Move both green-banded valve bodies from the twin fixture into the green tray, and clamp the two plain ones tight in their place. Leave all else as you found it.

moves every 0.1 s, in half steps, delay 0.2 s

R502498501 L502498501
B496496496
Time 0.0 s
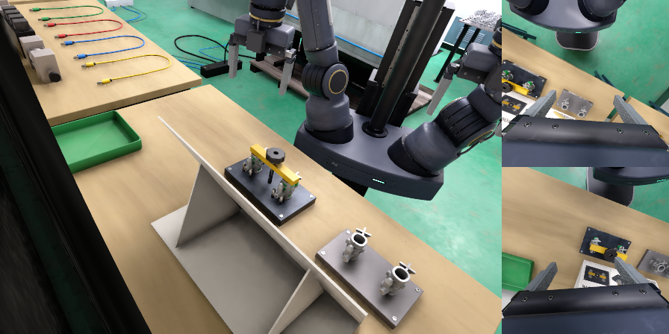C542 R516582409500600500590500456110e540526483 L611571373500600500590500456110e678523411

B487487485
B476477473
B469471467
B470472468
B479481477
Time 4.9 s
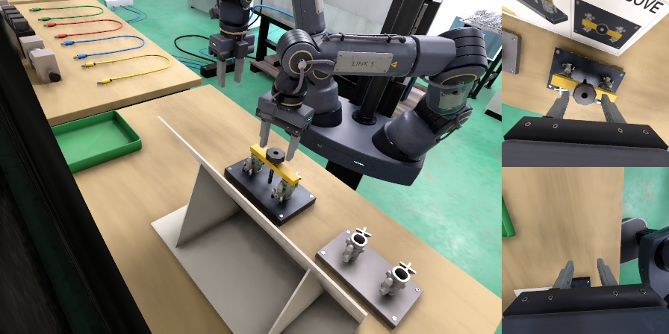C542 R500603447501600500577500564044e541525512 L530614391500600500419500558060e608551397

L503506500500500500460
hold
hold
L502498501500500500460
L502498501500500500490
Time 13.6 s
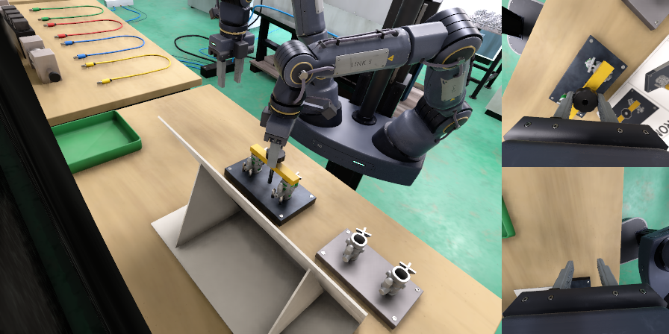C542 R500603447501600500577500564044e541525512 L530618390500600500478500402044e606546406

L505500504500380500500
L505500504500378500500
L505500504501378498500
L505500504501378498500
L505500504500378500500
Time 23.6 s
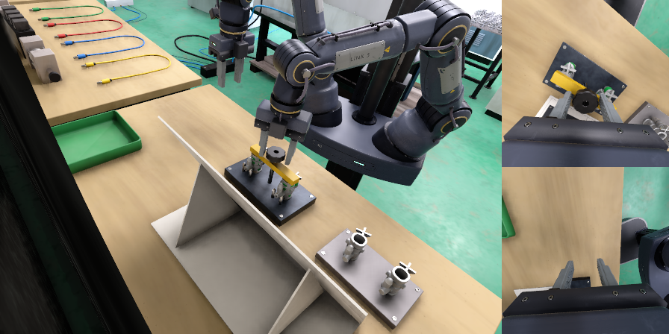C542 R500603447501600500577500564044e541525512 L530617390500600500588500453052e603543415

L503500500500618500500
L503498500500622500500
L503498500500622500500
L503498503500622500500
L503500503500618500500
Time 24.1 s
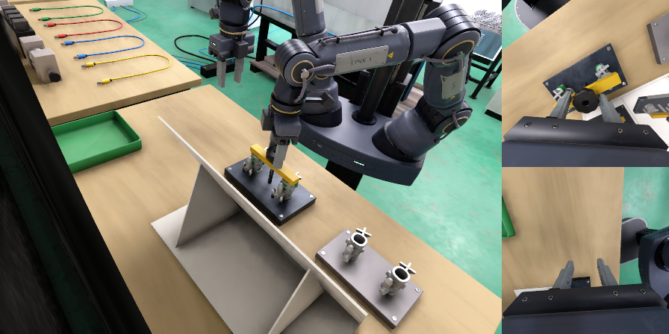C542 R500603447501600500577500564044e541525512 L530617390500600500499500400052e606545409

L503500500500620500500
L503498500500620500500
L503498500500620500500
L502498501500622500500
L502498501500622500500
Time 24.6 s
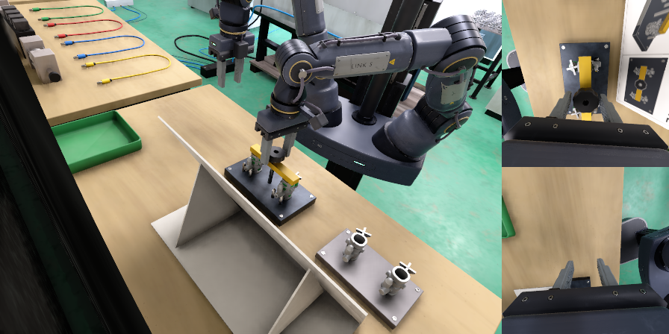C542 R500603447501600500577500564044e541525512 L530617391500600500411500454052e607547402

L503498500500622500500
L503500500502616501500
L503500500502574501500
L504498501500526500500
L503498503
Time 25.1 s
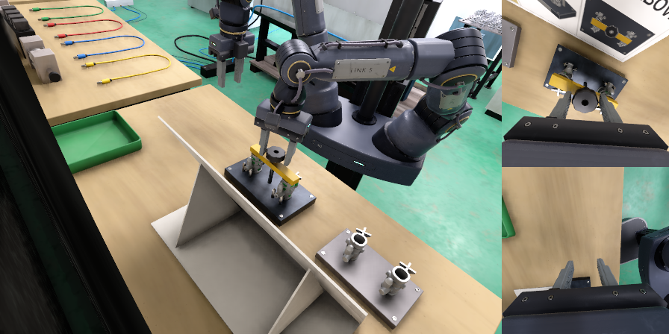C542 R500603447501600500577500564044e541525512 L530617390500600500416500554052e608551397

hold
L502498501500500500460
L503498500500500500460
L503498500499500502460
hold
hold
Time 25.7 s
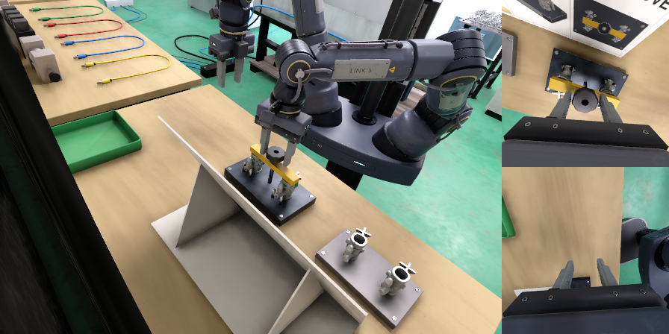C542 R500603447501600500577500564044e541525512 L530617390500600500418500558052e608551397

L503498503500500500460
L503498503500492500490
L503498503500452500490
L503498503500408500490
L503498503500384500500e495492512
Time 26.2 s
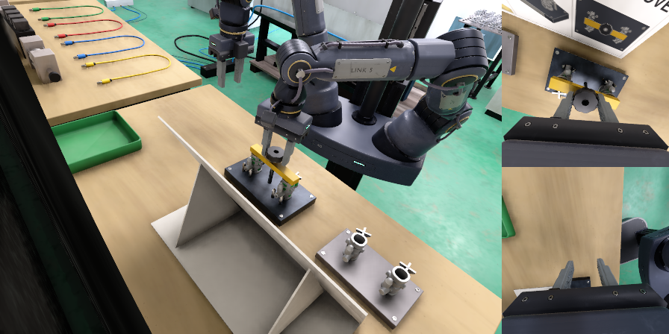C542 R500603447501600500577500564044e541525512 L530617390500600500415500553044e608551397

L503498503500378500500
L503498503500378500500
L503498503500378500500
L503498503500380500500
L503498503500380500500
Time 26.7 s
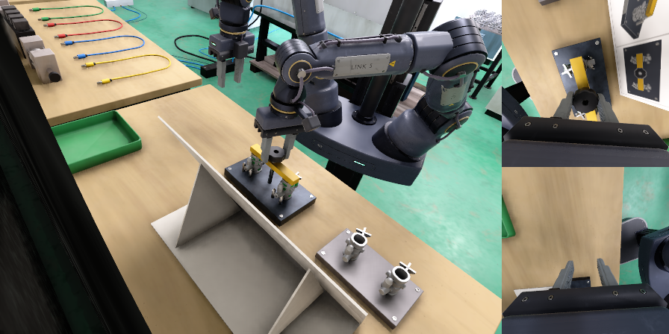C542 R500603447501600500577500564044e541525512 L530617390500600500411500454044e608548401

L503498503500378500500
L503498503500378500500
L503498503500376500500
L503498503500378500500
L505498504500380500500
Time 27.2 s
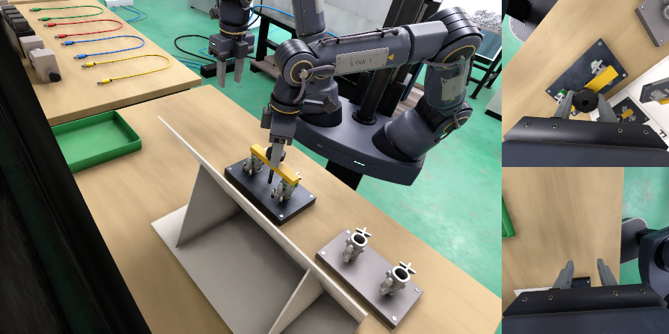C542 R500603447501600500577500564044e541525512 L530617390500600500500500400044e606545407

L505498504500376500500
L505498504500380500500
L505498504500378500500
L505498504500378500500
L505498504500378500500
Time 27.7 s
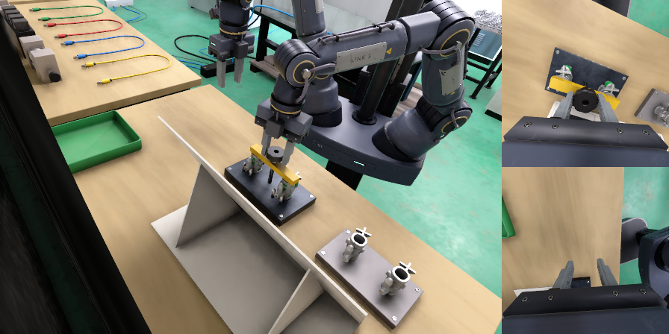C542 R500603447501600500577500564044e541525512 L530617390499600500589501453044e604543413

L503498505500380500500
L503498505500380500500
L502498504500378500500
L502498504501380498500
L502498504500378500500
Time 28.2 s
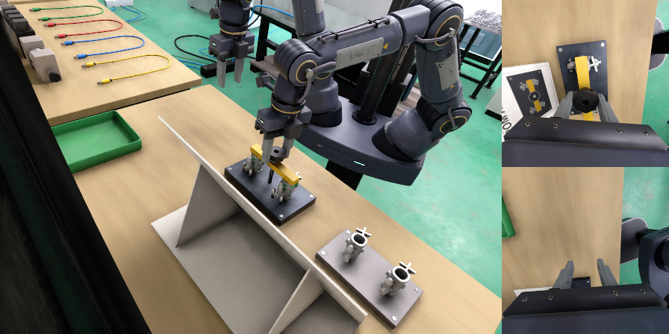C542 R500603447501600500577500564044e541525512 L530617390499600500582501557044e602542420

L502498504500386500514
L502498504500428500509
L502498504500470500500
hold
hold
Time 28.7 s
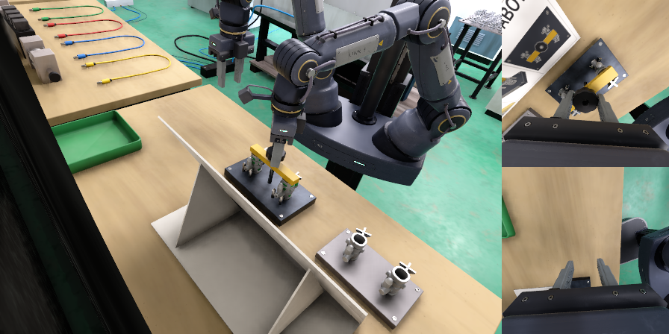C542 R500603447501600500577500564044e541525512 L530617390499600500509500600044e599542427

L503500500
hold
hold
hold
L503498500500548500500
L503498500500596500500
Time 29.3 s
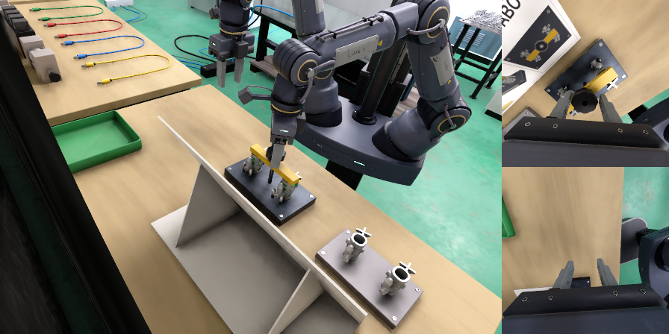C542 R500603447501600500577500564044e541525512 L530617391500600500509500600053e598543427

L503498500500620500500
L502498501500620500500
L503498503500618500500
L504498501500616500500
L503498500500618500500
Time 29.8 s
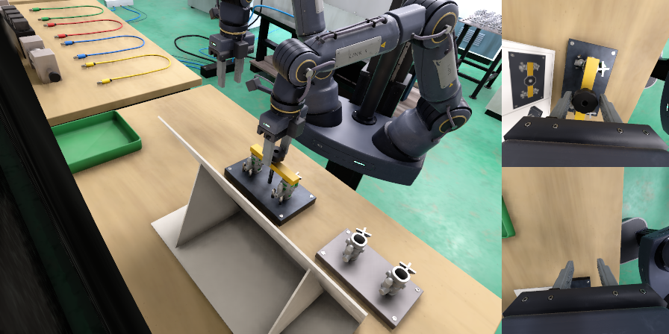C542 R500603447501600500577500564044e541525512 L530617391500600500575500566053e601542422

L503498500500620500500
L503498500500620500500
L503498500501620498500
L502498501501618498500
L503500503500620500500
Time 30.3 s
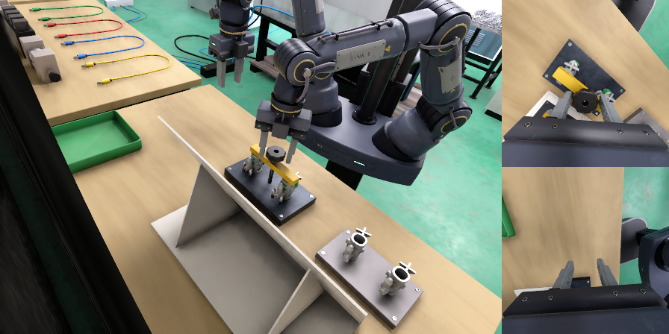C542 R500603447501600500577500564044e541525512 L530617390500600500594500466053e604543415

L504500501500618500500
L503498500500618500500
L503498500502616501500
L503500500502620501500
L503500503500618500500
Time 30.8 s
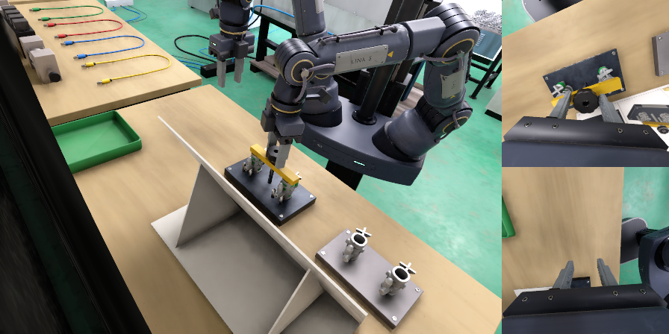C542 R500603447501600500577500564044e541525512 L530617391500600500516500401053e605545408

L502498501500618500500
L503498500500620500500
L503498500500620500500
L503498503500618500500
L502498501500610500500
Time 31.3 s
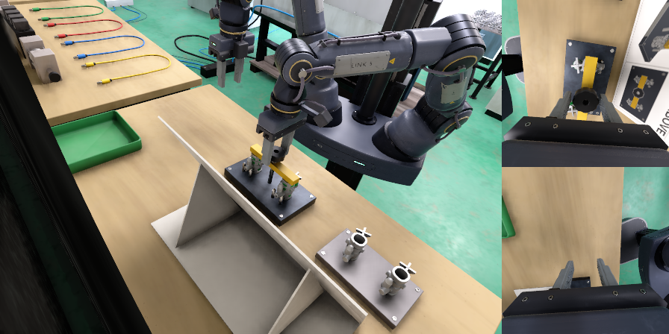C542 R500603447501600500577500564044e541525512 L530617390500600500420500440053e607547402

L503500500499570502500
hold
L504498501502504501500
hold
hold
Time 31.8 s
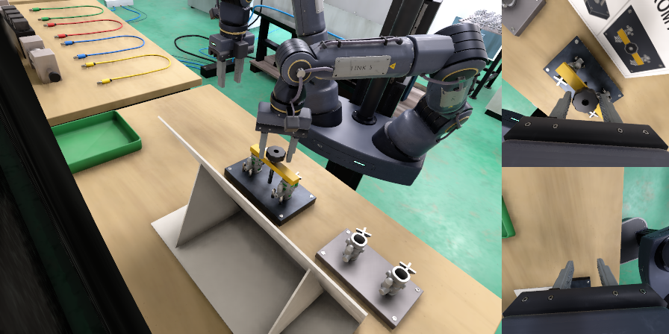C542 R500603447501600500577500564044e541525512 L530617391500600500400500509053e608549399

L502498501500500500460
L502498501500500500460
L502498501500500500460
hold
hold
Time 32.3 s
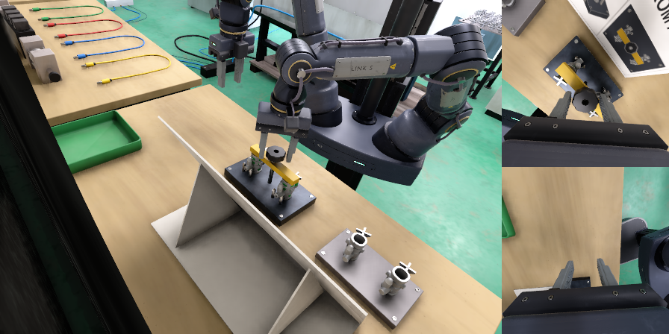C542 R500603447501600500577500564044e541525512 L530617391500600500400500510053e608550398

L503498500499500502490
L503498500499492502490
L503498500500452500490
L503498500500408500500
L503498500500384500500
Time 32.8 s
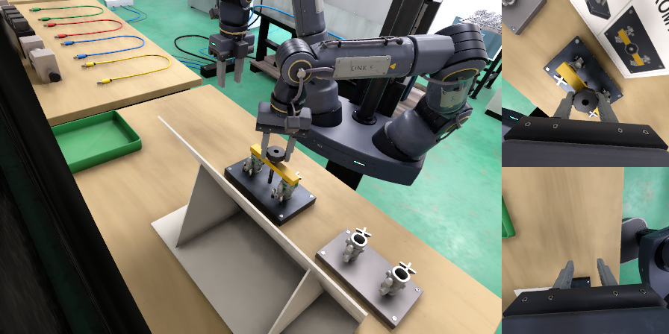C542 R500603447501600500577500564044e541525512 L530617391500600500400500505044e608549399

L504498501500382500500
L504498501498380499500
L504498501498382499500
L504498501500382500500
L506498502500382500500
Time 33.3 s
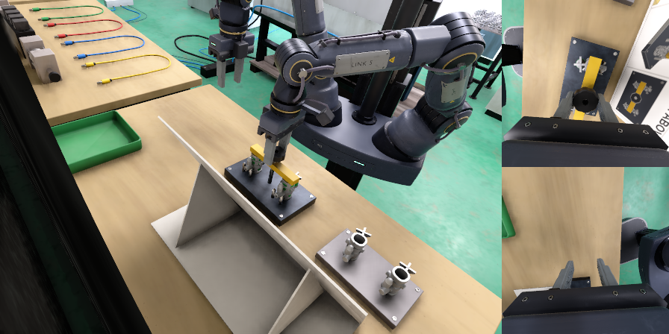C542 R500603447501600500577500564044e541525512 L530617390500600500445500417044e607546404

L506498502498382499500
L506498502500382500500
L505498504500382500500
L505498504501380498500
L505498504501380498500
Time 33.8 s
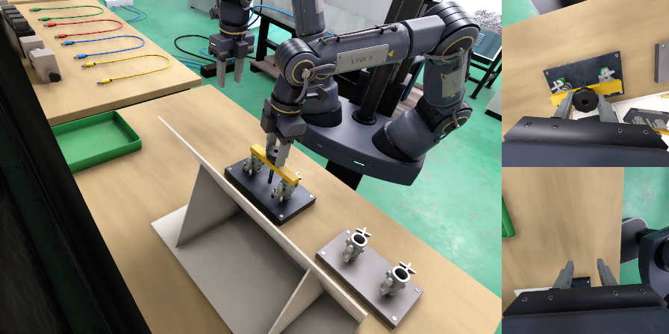C542 R500603447501600500577500564044e541525512 L530617390499600500546500411044e605544410

L505498504501382498500
L505498504501384498500
L503498505501380498500
L503498505500382500500
L503498505500380500500
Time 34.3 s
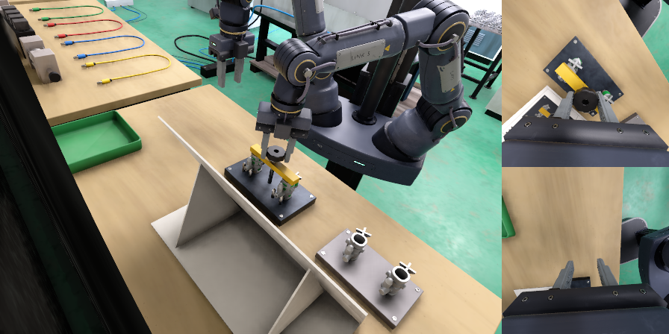C542 R500603447501600500577500564044e541525512 L530617390500600500600500498044e603542417

L503498505500380500500
L502498504500380500500
L502498504500382500500
L502498504500390500500
L502496504500426500500
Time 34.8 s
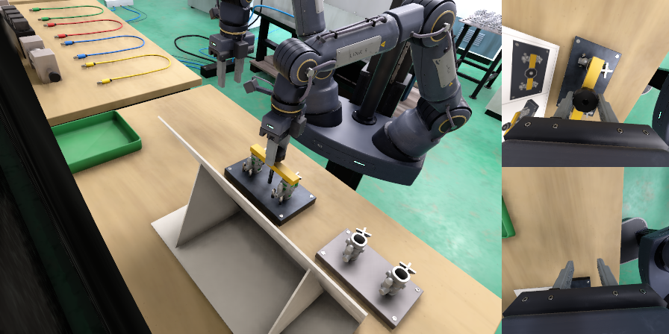C542 R500603447501600500577500564044e541525512 L530617390500600500550500587044e600542424

L500494503
L500492503
L502490504
hold
L502496501
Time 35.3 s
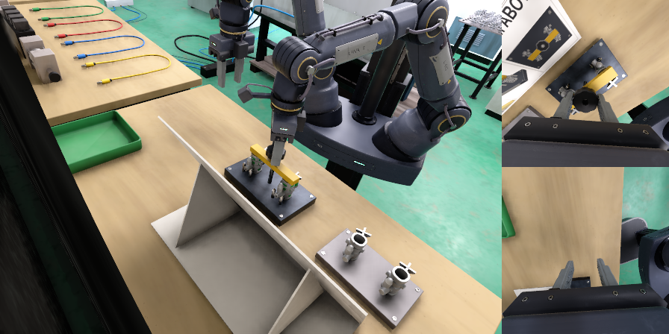C542 R500603447501600500577500564044e541525512 L530616390500600500509500600044e598543427

hold
hold
L504482498500510500500
L509466492500526500500
L518466476502554501500
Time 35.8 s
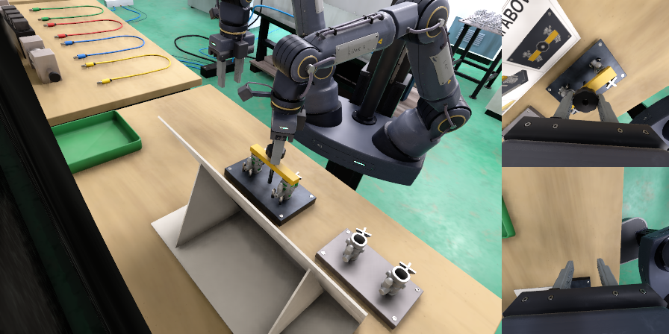C542 R500603447501600500577500564044e541525512 L530615391500600500510500600044e598543427

L526480462502580501500
L529494456500594500500
R504498498 L526500459500598500500
R506498492 L524504465500596500500
R512500482 L522506467500598500500
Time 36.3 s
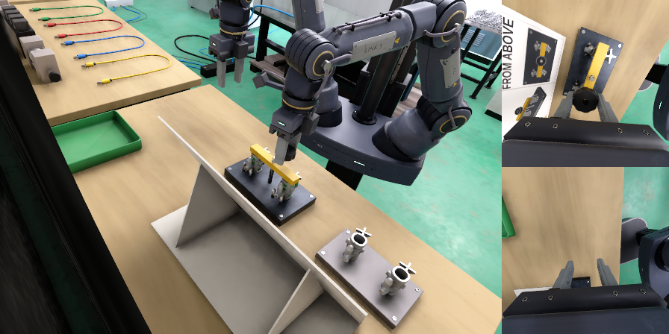C542 R500603447501600500577500564044e541525512 L535610383500600500566500576044e603541421

R519500471 L521506468500598500500
R523500462 L521506468500598500500
R530500452 L520506470502598501500
R533500444 L519506471502598501500
R537502437e450522466 L520506470500598500500
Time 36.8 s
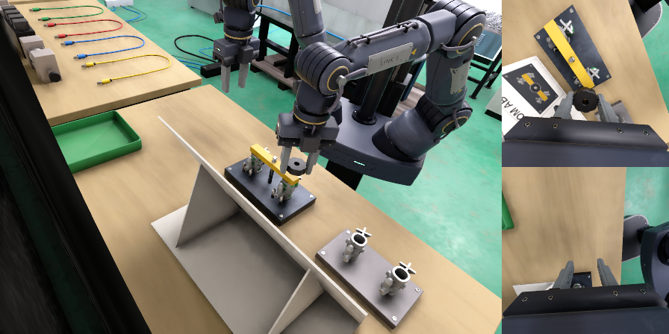C542 R504603440501600500577500564044e537526510 L540612374500600500600500497044e608541411

R538502435e449526461 L521506471500598500500
R538502435 L520506473500598500500
R539500434 L519508471500598500500
R539500434 L519510471500598500500
R539502434 L520516470500600500500
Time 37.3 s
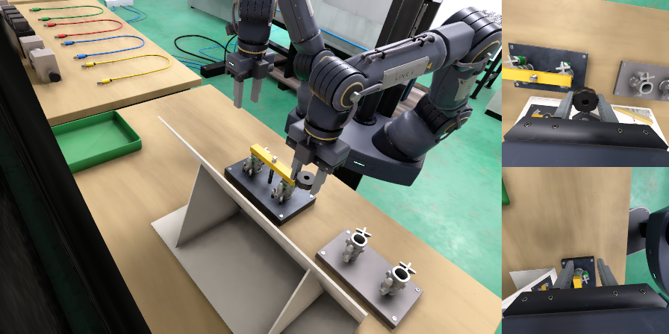C542 R513604424501600500577500564044e525532501 L544614366500600500561500421044e612543403

R538502435 L520520473499598502500
R538502435 L519524474500598500500
R538504435 L518530476500598500500
R537508437 L515538479500596500500
R536512441 L513552485499590502500
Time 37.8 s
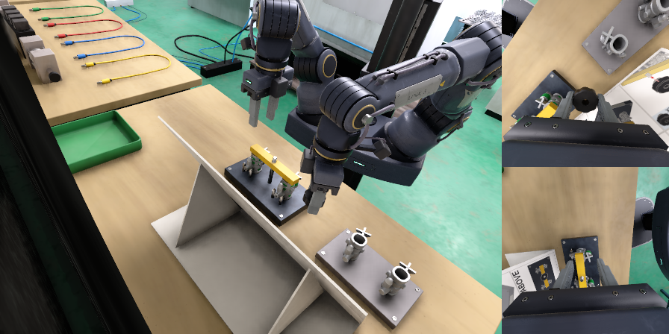C542 R522604406501600500577499564044e519537486 L548619358500600500477500403044e617547395

R531516447 L509562489500576500500
R524520458 L505568494500548500500
R518524468 L503564500
R511522483 L502550504
R507518495 L502534501
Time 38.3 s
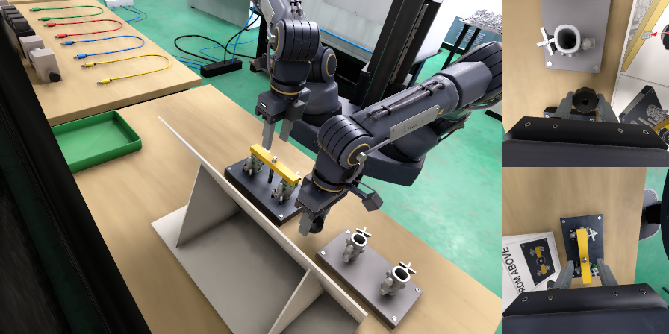C542 R530609392500600500577499564044e518542470 L550635354500600500424500435044e618553388

L502518501
R502502501
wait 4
R500500503 L499500502
hold
hold
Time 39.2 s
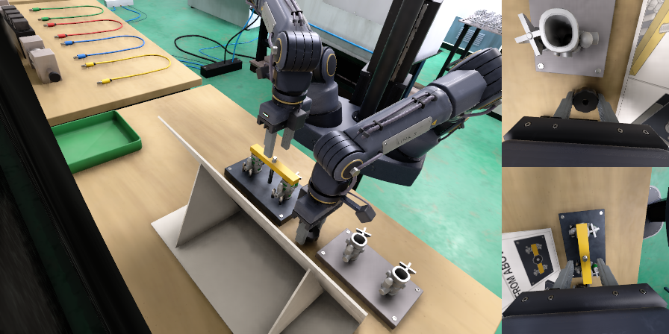C542 R531612390500600500577500564044e518544467 L551641355500600500424500435044e617555386

hold
R502522501e488512493
R502548501
R500556503
R502544501500500500460 L502500501500502500515
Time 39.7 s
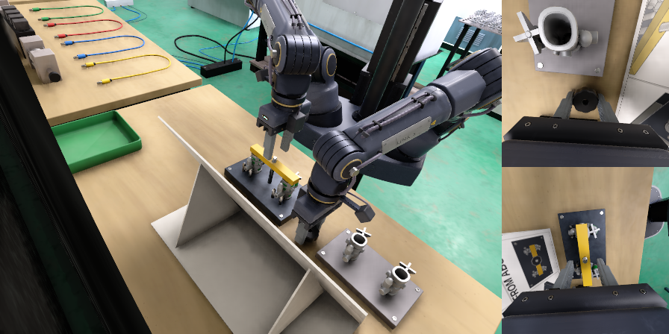C542 R530616390500600500577500564044e517545467 L550641355500600500424500435044e617555386

R502526501500500500460 L502500501500502500514
R502508501500500500460
hold
R502498501500500500460
R502498501
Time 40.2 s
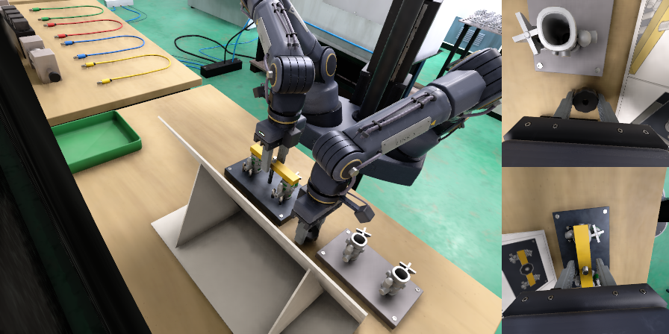C542 R530624390501600500577499564033e515547465 L550642355500600500423500436049e617555386

hold
hold
R502496501 L502494501
R502482501 L502476501
R502466501 L502450501500496500503
R502452501 L502416501500484500500
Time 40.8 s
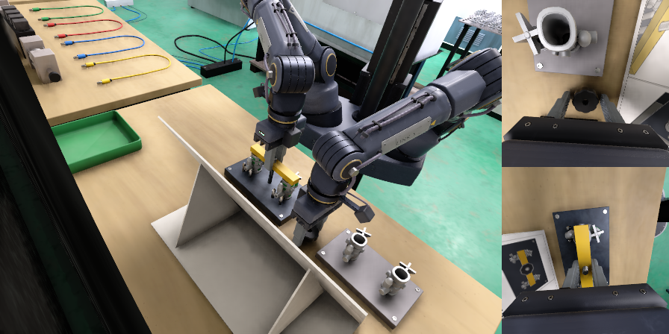C542 R530623391501600500577499564022e515547466 L550641355500600500423500436058e617555386

R497446503499502502500 L502392501500470500500
R482448509499512502500 L506380499500452500495
R459452515500526500500 L511380493500438500500
R427470525500552500500 L531404479500434500500
R405488530500576500500e489498532 L553434461500434500505
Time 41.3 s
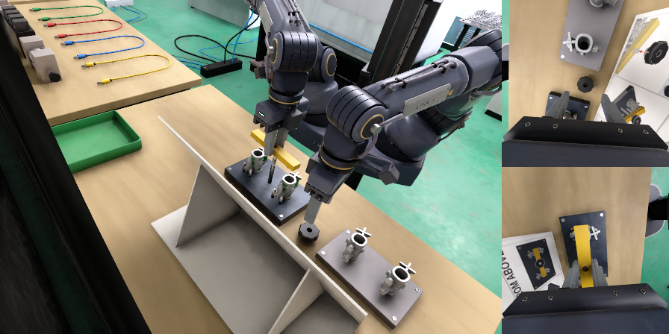C542 R528612391500600500580500560022e517544468 L551617354500600500443500418061e619548391

R402502533500590500500 L577474442500428500500
R406506532500594500500 L591504427500420500500
R409508531502596501500 L602522421500418500500
R412514531502594501500 L601528422500424500500
R413534530500594500500 L593536429500434500500
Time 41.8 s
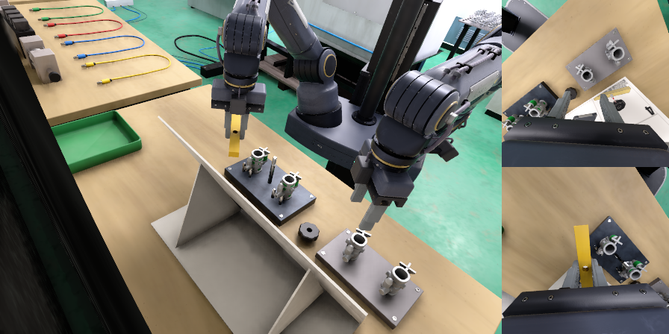C542 R504611399501600500600499491022e515542476 L567607341500600500506500400056e627544392

R422558529500588500500 L579544438500446500500
R447586521500568500500e474528491 L554546459500462500500
R475602511499542502500e472532487 L528542482500478500500
R495590503499518502500 L509522495
R500570503
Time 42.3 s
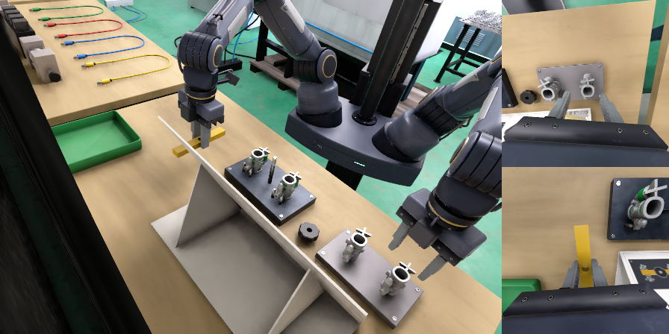C542 R485626405501600500568499427022e512545477 L586617325499600500552501415056e634546386

R503546500500500500500 L502500501500500500500
R503534503
R502516501
hold
R502496501
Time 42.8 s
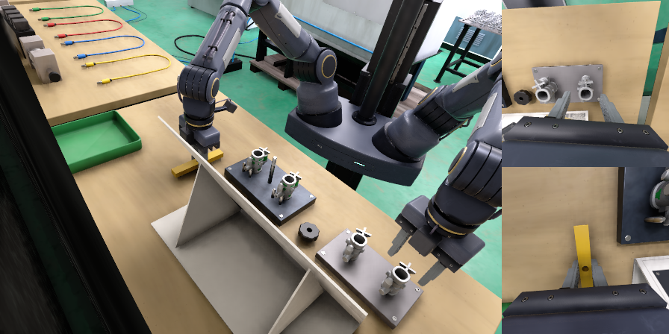C542 R485642406500600500564500424022e508551474 L587619325500600500554501416056e634547386

hold
R502498501500500500522
hold
hold
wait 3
R503496503
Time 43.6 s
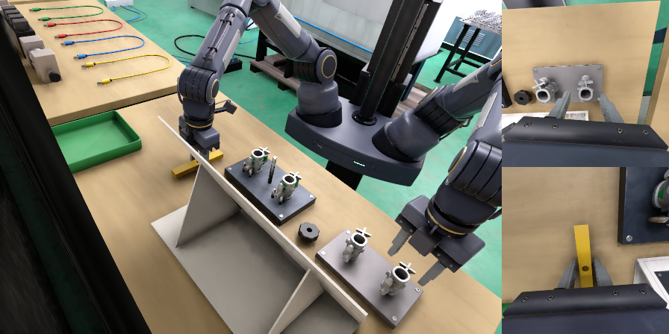C542 R485642406500600500564500424040e508551474 L587619325500600500554501416056e634547386

R503476503
R502450501499500502504
R500420500
R503396500497500503500
R511380493495500506500
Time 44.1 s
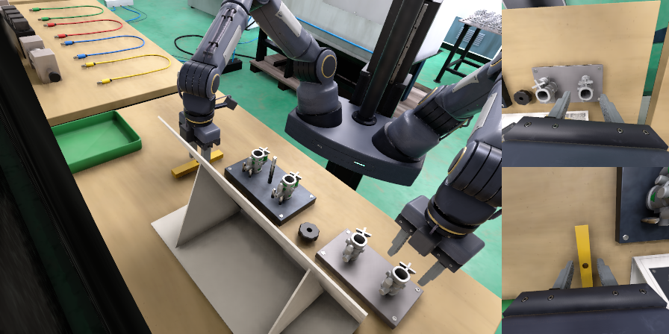C542 R485639406500600500564500424044e509549475 L587619325500600500554501416056e634547386

R523382488492500509500
R552406475491500511500e534468512
R580436463490500512500e532472503
R605464452489500514500e533476491 L502498501
R613482448489500514500
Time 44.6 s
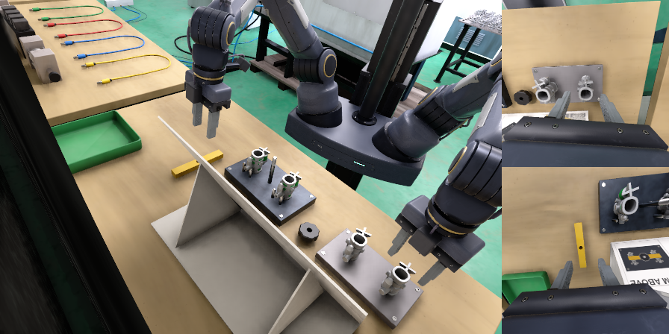C542 R490610403494600494564500423048e517539480 L587619325500600500554501416056e634547386

R617492446489500514500
R614492447489500514500
R616498448488500511500
R613510448488500511500
R590538460492500509500
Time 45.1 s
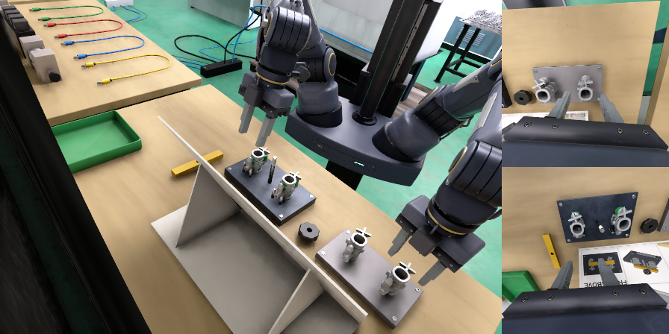C542 R518605389481597485564500423048e527534475 L587619325500600501554501416056e634546386

R565564471494500508500 L500502503
R533576486e502518460 L499518502
R514572496e493520471 L497534500
R502560501e491516480 L497540497
R500546503e496512483 L497534497
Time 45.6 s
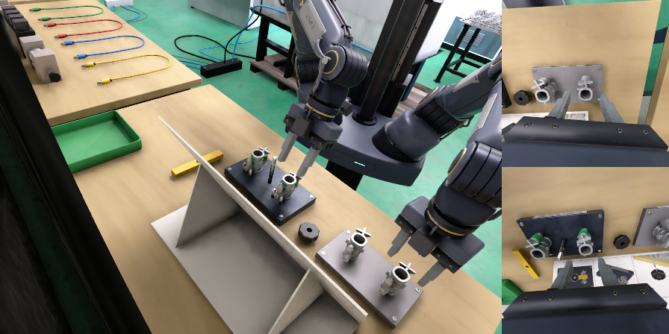C542 R538614379474594479564501423048e533536463 L587620325500600500554501416056e634547385

R500524503e495506491 L500520500
L500508503
hold
hold
hold
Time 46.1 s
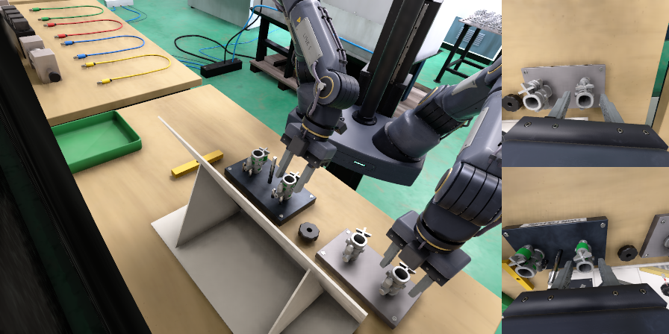C542 R539626379474594478564500423048e532538460 L586628324500600501554501416056e633549383

hold
hold
L499498502
hold
L500498503
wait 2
R499498502500500500460 L500498503500500500460
R499500502500500500460 L500498503500500500460
R500500503499500502460 L500498503498500499460
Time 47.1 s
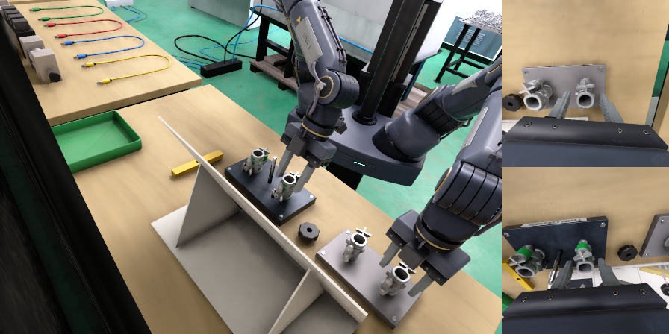C542 R539626379474594478564500423048e532538460 L586628324500600500554501416056e633549383

hold
L500498503500500500460
R500498503500500500466 L502498501500500500469
hold
hold
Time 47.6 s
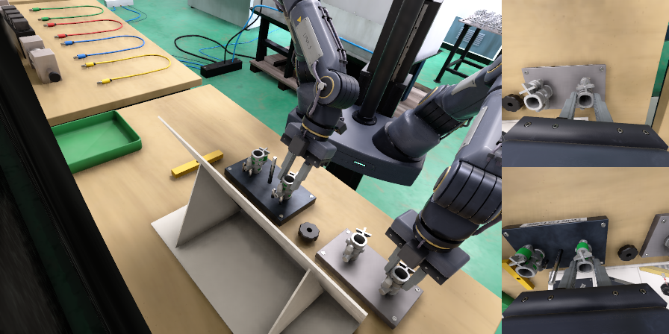C542 R538626379473594478564500423031e532538460 L586628324500600500554500416031e633549384

R500486503 L500490503
R500466503 L500478503
R499442502 L500460503
R496424502 L499448504
R480416509 L492438509
R453412519 L483430520500498500500
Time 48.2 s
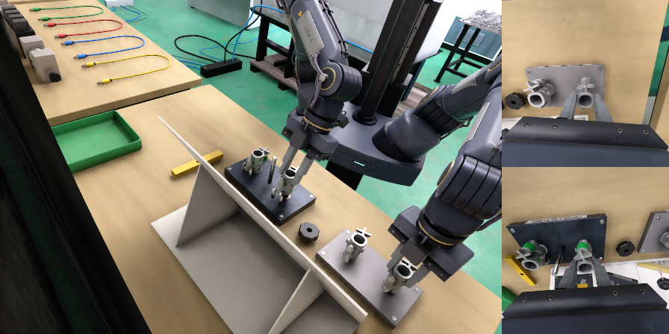C542 R538622379474594478564500423031e532536462 L586625324500600500554500416031e633548384

R420430530 L471434535500496500500
R394464540 L457452552500496500500
R379492543e468504549 L448472563500496500500
R372502545e466508544 L440488572500496500500
R375508545500500500500 L439500574500494500500
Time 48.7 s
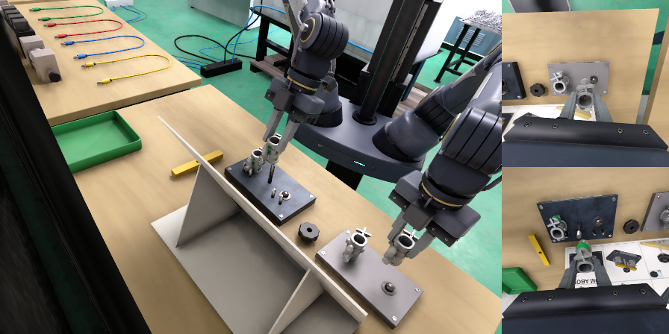C542 R523603384474594478564500423031e530532474 L581609331500600500556500417031e632543390

R376508546 L439502574500494500500
R378512544 L442504574502494501500
R379512546 L442504574502494501500
R378514544 L440506572
R378514544 L440506572500496500500
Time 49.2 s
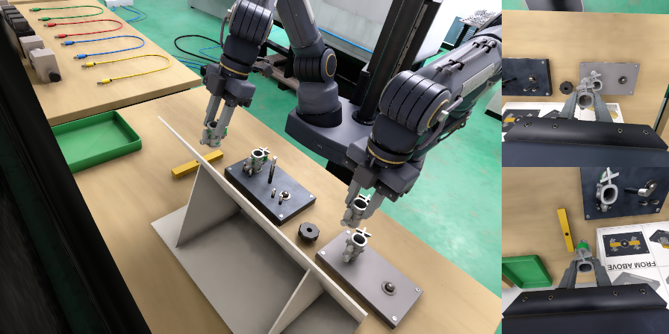C542 R490605396474594478564500423031e523534484 L565608349500600500560500420031e626540397

R378516544 L440506572499494502500
R381514544e453538503 L441504571
R378514544 L444508571500496500500
R378516544 L448514566
R385522542 L459522552502498501500
